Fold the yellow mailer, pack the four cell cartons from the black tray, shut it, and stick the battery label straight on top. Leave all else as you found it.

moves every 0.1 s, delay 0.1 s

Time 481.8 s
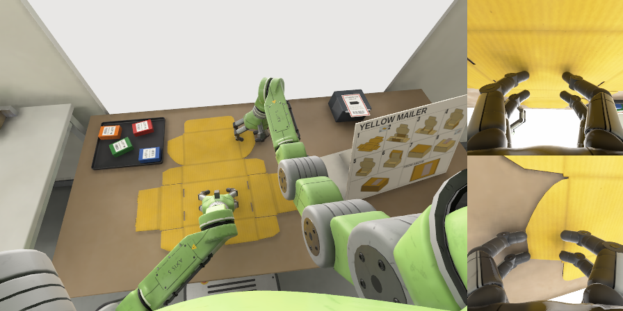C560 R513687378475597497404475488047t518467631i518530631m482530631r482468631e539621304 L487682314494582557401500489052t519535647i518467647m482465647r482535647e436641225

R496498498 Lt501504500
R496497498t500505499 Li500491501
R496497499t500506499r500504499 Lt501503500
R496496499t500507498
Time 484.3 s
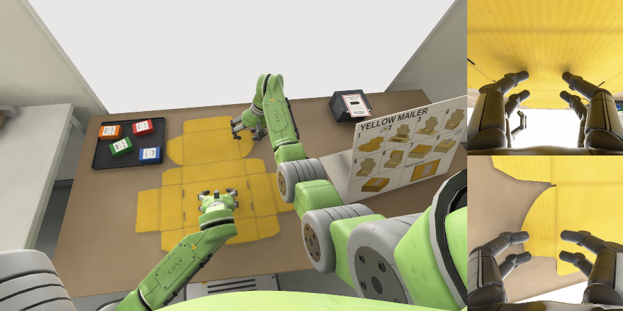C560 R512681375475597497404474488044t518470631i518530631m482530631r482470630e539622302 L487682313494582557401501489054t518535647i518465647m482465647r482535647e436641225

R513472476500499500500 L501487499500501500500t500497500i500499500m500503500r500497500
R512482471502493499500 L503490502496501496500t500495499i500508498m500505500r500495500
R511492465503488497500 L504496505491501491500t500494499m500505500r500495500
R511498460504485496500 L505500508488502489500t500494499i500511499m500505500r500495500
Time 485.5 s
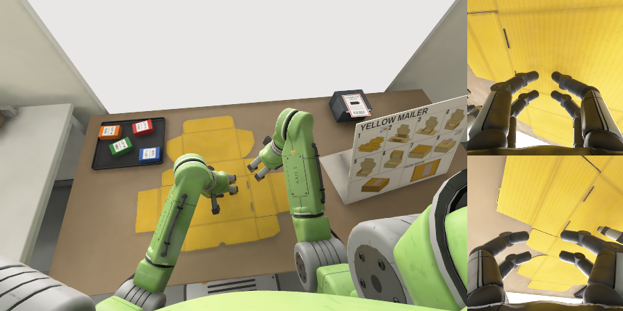C560 R527671332484599505421490439044t518470631i518530631m482530631r482470630e546630258 L493680320530593519406533490017t519515647i518483647m482483647r482517647e449642237

R510498461504484496500 L504501508489502489500t500495500i500505500m500505500r500495500
R510499461504484496500 L502503505493501493500i500505500m500505500r500495500
R511499462505485497500 L500505501t500495500i500505500m500506500r500494500
R511499462505485497500 L499506499t500495500i500506500m500506500r500494500
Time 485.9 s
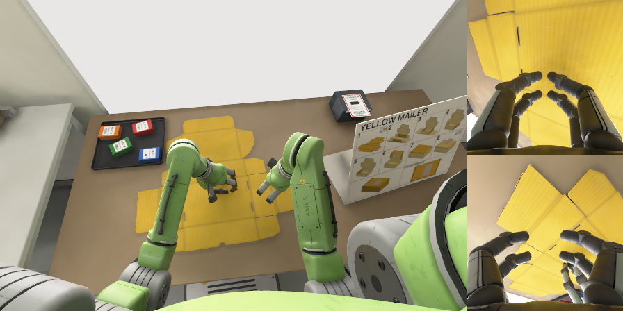C560 R532670316488599509437500422044t518470631i518530631m482530631r482470630e549629239 L495681323542590506411543486006t519510647i518488647m482489647r482511647e451641246

R509499463505485497500 L499506498t500495500i500506500m500506500r500494500
R493502468505484496500e515500467 L500505499t500498500i500503500m500503500r500497500e500500498
R475506472504483495500e529508482 L500504499t500491496i500513494m500513494r500487494e500499499
R466509476504483494500 L500504499t500479488i500529482m500529482r500471482
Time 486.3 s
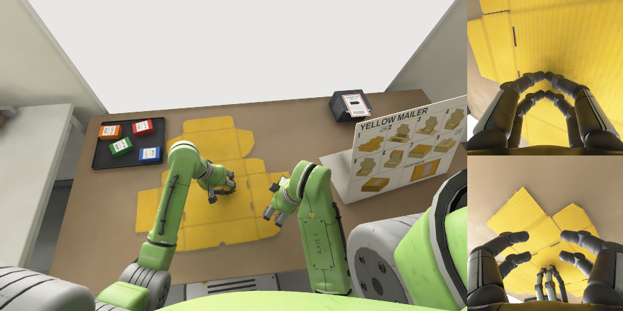C560 R531670303490598515457509410044t518470631i518530631m482530631r482470630e552627222 L495683323542591506410542487000t519506647i518492647m482493647r482507647e451641246

R465509477504483495500 L500504500t500470480i500541468m500541468r500459468
R465509477504483495500 L500503500t500469477i500543464m500543464r500457464
R465509477504483496500 L500503499t500470478i500543465r500458465
R465509477504483496500 L499504499m500542465r500458465
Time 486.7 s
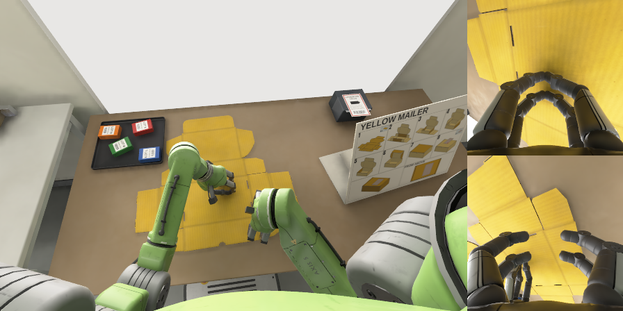C560 R517673293495598519482518403044t518470631i518530631m482530631r482470630e568628223 L494684323542591506410542486000t519503645i518494646m482495646r482504646e451641245

R465509476504483496500 L499504499
R465509476504483495500
R468509478504485496500
R480505487502491498500
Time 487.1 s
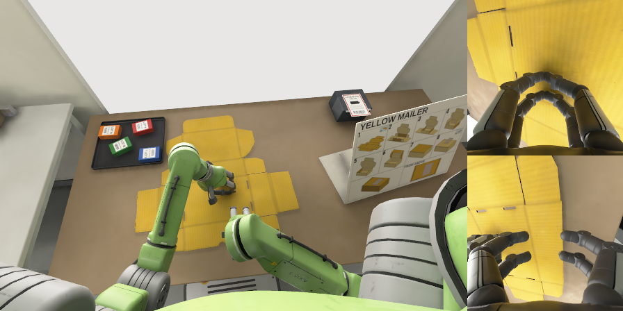C560 R503677283497597525508525404044t518470631i518530631m482530631r482470630e575630238 L494684323542591507410543487000t519502645i518494646m482495646r482504645e451641245

R492502495500496499500
Lr500459466
hold
R500500501
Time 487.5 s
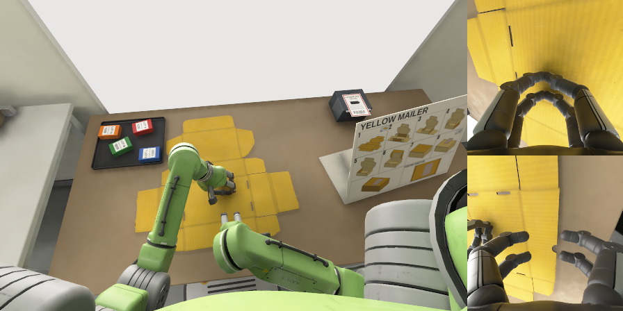C560 R499678281497596526514526405044t518470631i518530631m482530631r482470630e574631243 L494684323542590507410543487000t519502645i518494646m482495646r482504645e451641245

R499506502
R499513503
R499517503
R499516503
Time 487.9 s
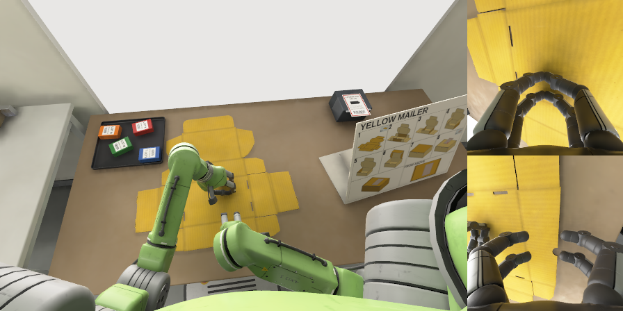C560 R499682282497597526514526404044t518470631i518530631m482530631r482470630e573632242 L494684323542590507411543487000t519502645i518494646m482495646r482504645e451641245

R500511502
R500506501
R500504500
R500503500
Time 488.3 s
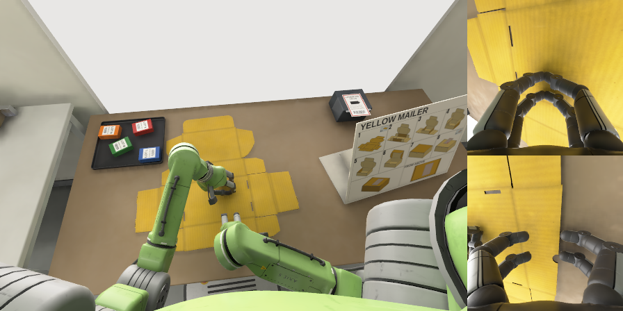C560 R499686283497597526514526404044t518470631i518530631m482530631r482470630e573633242 L494684323542590507410543487000t519502645i518494646m482495646r482504645e451641245

R500503500
R500503500
hold
hold
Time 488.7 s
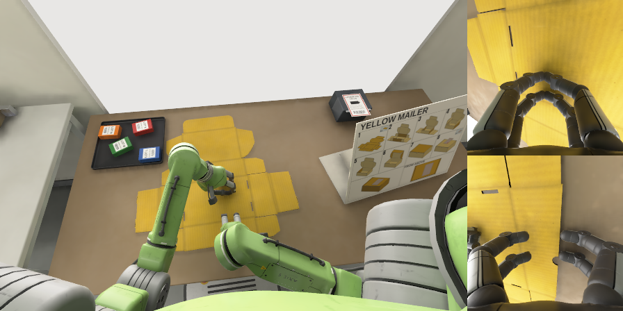C560 R499687283497597526514526404044t518470631i518530631m482530630r482470630e574633242 L494684323542590507411543487000t519502645i518494646m482495646r482504645e451641245

R500502501
R500504501m500501500
R500504502i500501500
R500503503
R500503504i500502501
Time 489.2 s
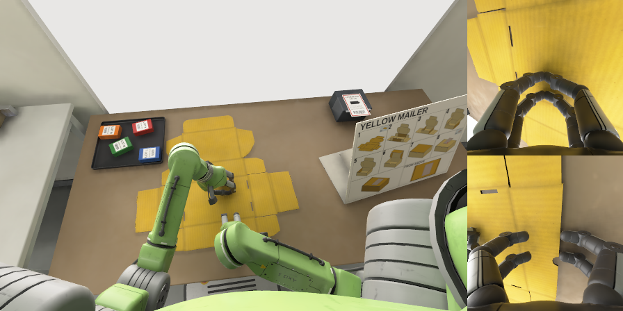C560 R499687283496597525514525404044t518470631i518530629m482530629r482470630e573633242 L494684323542590507410543487000t519502645i518494646m482495646r482504645e451641245

R500502505i500501502m500501502
R500502505i500501502
R500503505m500501502
R499503505i500500502m500500502
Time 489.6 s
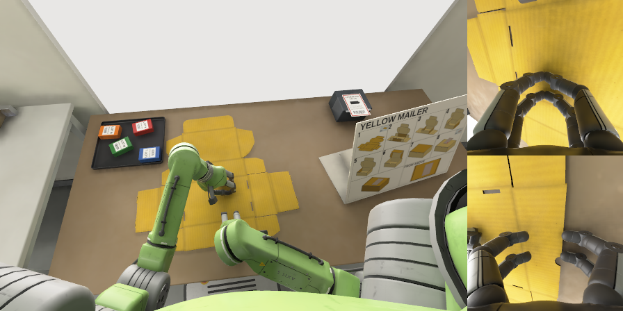C560 R499687284496597525514525404046t518470631i518532630m482532630r482470630e572633241 L494684323542590507411543487000t519502645i518494646m482495646r482504645e451641246

R499503506i500499502m500499502
R499503507
R499504507i500497502m500497502
R499504506i500497501
